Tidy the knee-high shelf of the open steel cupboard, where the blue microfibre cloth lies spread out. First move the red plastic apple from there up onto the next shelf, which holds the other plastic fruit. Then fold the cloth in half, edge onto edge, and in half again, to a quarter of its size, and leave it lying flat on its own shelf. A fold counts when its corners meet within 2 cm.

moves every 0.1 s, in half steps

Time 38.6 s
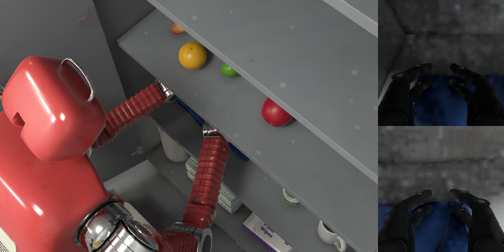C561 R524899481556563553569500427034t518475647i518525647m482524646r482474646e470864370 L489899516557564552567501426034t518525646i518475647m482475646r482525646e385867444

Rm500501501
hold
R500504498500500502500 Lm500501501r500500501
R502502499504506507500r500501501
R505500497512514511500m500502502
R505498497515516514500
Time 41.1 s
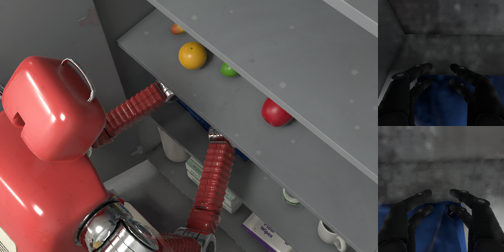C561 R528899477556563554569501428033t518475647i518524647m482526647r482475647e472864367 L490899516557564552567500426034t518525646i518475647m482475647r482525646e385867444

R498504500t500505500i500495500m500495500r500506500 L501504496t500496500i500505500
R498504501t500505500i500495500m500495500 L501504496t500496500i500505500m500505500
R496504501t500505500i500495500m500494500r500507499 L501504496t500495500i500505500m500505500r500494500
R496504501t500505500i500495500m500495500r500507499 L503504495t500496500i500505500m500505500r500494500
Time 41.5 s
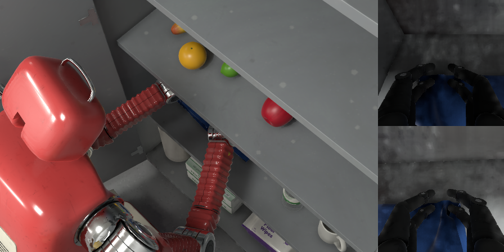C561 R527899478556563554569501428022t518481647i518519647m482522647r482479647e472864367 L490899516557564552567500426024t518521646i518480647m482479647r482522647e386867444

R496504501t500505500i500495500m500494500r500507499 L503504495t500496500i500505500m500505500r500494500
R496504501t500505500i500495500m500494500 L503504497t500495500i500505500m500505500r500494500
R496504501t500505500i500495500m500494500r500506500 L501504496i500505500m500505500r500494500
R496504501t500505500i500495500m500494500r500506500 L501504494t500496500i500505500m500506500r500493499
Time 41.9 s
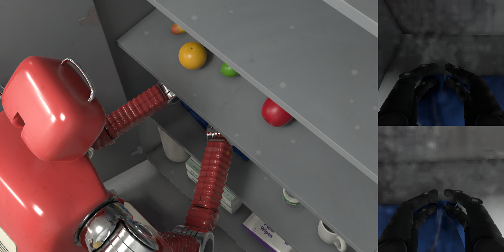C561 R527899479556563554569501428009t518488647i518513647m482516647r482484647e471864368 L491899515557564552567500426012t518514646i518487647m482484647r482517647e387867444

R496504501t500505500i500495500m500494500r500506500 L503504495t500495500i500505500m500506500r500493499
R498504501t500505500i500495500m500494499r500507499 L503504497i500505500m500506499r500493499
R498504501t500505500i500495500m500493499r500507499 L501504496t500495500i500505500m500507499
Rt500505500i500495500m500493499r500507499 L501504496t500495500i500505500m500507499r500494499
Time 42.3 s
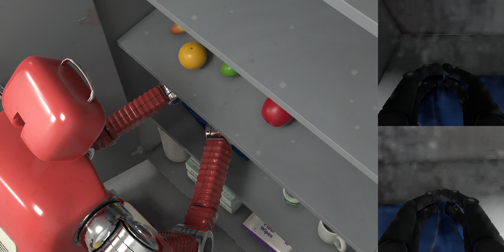C561 R526899479556563554569501428000t518494647i518508647m482513648r482487648e471864369 L492899514557564552567501426001t518509646i518492647m482487647r482513647e387867443

R498504500t500505500i500495500m500498499r500502499 Lt500495500i500505500r500493499
Rt500506500i500494500m500498499 Lt500495500i500505500m500502499
Ri500492499 Lt500495500i500506499r500498499
R499504498t500509496i500487494m500486495r500514495 Lt500494500i500506499
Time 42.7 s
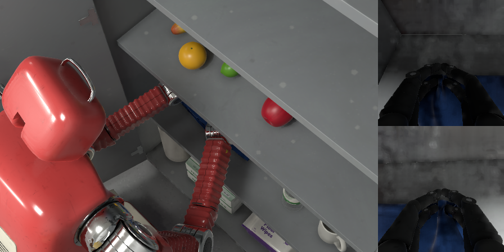C561 R526899479556563554569500428000t518495649i518507649m482513647r482487647e471864369 L492899514557564552567501426000t518506648i518494648m482487647r482512647e387867443

Rt500521487i500470481m500468484r500531484 Lt500496498i500507497m500507498r500493498
Rt500532477i500456464m500455469r500545469 Lt500485492i500523488m500523490r500478490
Rt500535472i500451457m500451461r500548462 Lt500473483i500539473m500539477r500461477
Rt500534473r500547462 Lt500464473i500549456m500548461r500451461
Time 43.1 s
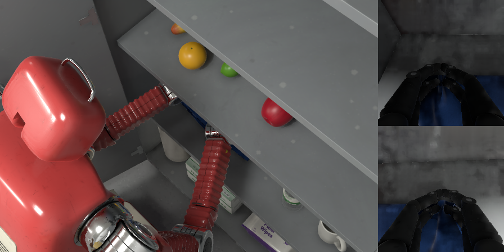C561 R526899479556563554569500428000t518498646i518507648m482510646r482491646e471864369 L492899514557564552567500426000t518503647i518495648m482491646r482509646e387867443

Rt500534474 Li500548457m500547462
Rm500453462 Lt500466474r500453462
R490484489500500498500e501504486 L487484493503500497500
R475454477506500493500e492512467 L472454481506500491500
R467430469511500488500e480516456 L464430472511500488500t500467475
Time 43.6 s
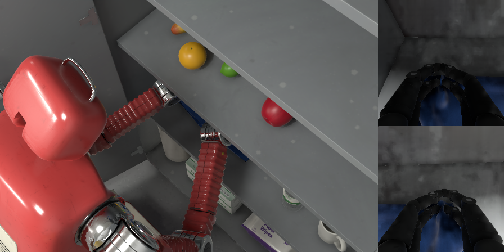C561 R522893476558560555569500428000t518498646i518507648m482510646r482491646e470866366 L489893511559560554567500426000t518503646i518495648m482491646r482509646e384868440

R463420468514500487500e476516457 L460422469513500489500m500546463
R459428465514500485500e474514456 L459428465514500487500
R453434459514502485500e469516451 L452432461514500485500
R446438453515502483500 L445438455515500483500
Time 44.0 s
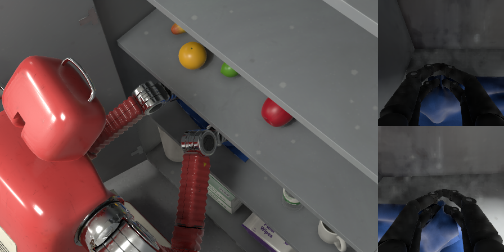C561 R513878469564547561569501428000t518498646i518507648m482510646r482491646e464869355 L479878503565548559567500426000t518503646i518495648m482491646r482509646e373871432

R438442449515500481500 L438444449517500482500e425506444
R439446448517500482500 L437446447517500482500e422500441
R437450447517500482500 L437448449517500482500e423492435
R435450447517500482500 L437448447517500482500e425486430
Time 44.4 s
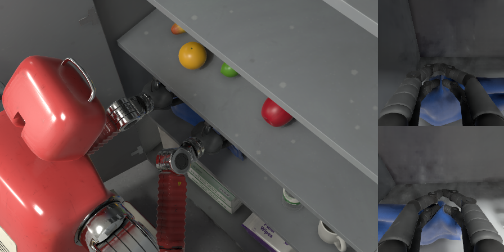C561 R499866457569531566569500428000t518498646i518507648m482510646r482491646e454871342 L465866492571531563567500426000t518503646i518495648m482491646r482509646e357871419

R435448447517500482500r500546463 L435448447517500482500e428480426
R456462462514502487500 L453462464514500487500e450482446
R480482483 L480482483e478490474
Le498498493
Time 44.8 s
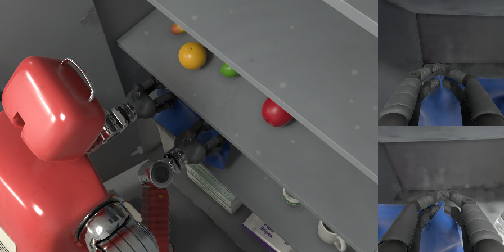C561 R491860451571521567569500428000t518498646i518507648m482510646r482491646e447871333 L458860486573521565567500426000t518503646i518495648m482491646r482509646e346868409

hold
R500498500
hold
hold
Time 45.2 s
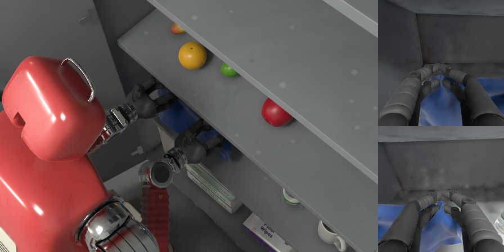C561 R491860451571521567569500427000t518498646i518507648m482510646r482491646e446871333 L458860486573521565567500426000t518503646i518495648m482491646r482509646e346868408

L500500502
hold
L498498500
hold
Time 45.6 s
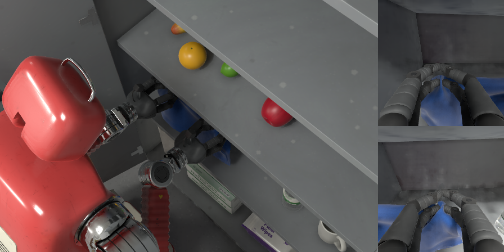C561 R492860451571521567569500427000t518498646i518507648m482510646r482491646e446871333 L458860486573521565567500426000t518503646i518495648m482491646r482509646e346868408

hold
hold
hold
hold
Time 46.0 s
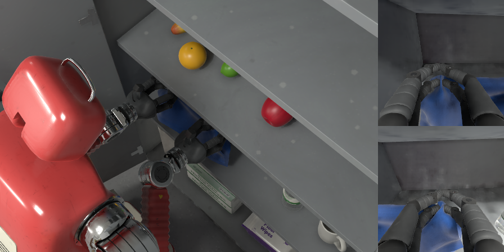C561 R492860451571521567569500427000t518498646i518507648m482510646r482491646e446871333 L458860486573521565567500426000t518503646i518495648m482491646r482509646e346868408

hold
hold
hold
hold
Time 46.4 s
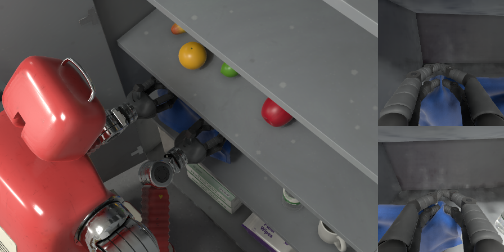C561 R492860451571521567569500427000t518498646i518507648m482510646r482491646e446871333 L458860486573521565567500426000t518503646i518495648m482491646r482509646e346868408

hold
hold
hold
hold
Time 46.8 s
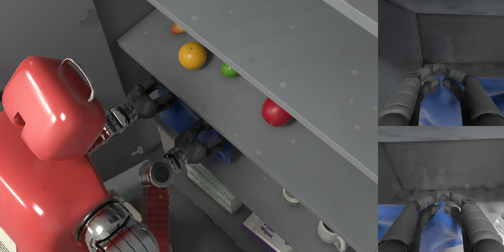C561 R492860451571521567569500427000t518498646i518507648m482510646r482491646e446871333 L458860486573521565567500426000t518503646i518495648m482491646r482509646e346868408

hold
hold
hold
hold
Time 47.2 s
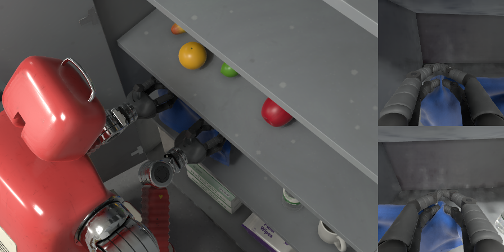C561 R492860451571521567569500427000t518498646i518507648m482510646r482491646e446871333 L458860486573521565567500426000t518503646i518495648m482491646r482509646e346868408

hold
hold
hold
hold
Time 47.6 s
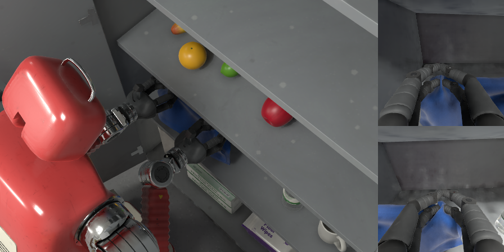C561 R492860451571521567569500427000t518498646i518507648m482510646r482491646e446871333 L458860486573521565567500426000t518503646i518495648m482491646r482509646e346868408

hold
hold
hold
hold
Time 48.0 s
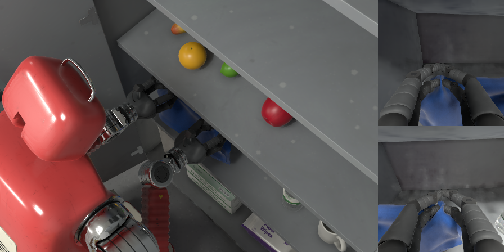C561 R492860451571521567569500427000t518498646i518507648m482510646r482491646e446871333 L458860486573521565567500426000t518503646i518495648m482491646r482509646e346868408

hold
hold
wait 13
R520514517495500503500 L520514519497500505500
R538530536492500508500 L538532538491500510500
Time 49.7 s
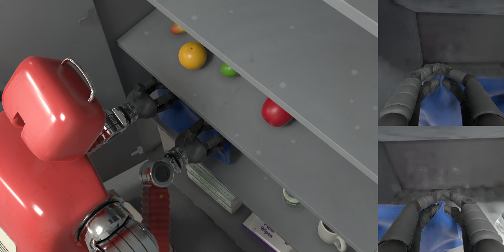C561 R493861452571522567569500427000t518498646i518507648m482510646r482491646e447872335 L459861487572523565567500426000t518503646i518495648m482491646r482509646e348869410

R546540547489500512500e537500549 L546540547489500512500e549516560
R545538544488500514500e541498550 L545540544489500512500e549512560
R543540542488498514500 L541542541488500514500e548508553
R541546541486498513500 L539544541488500516500e547506551
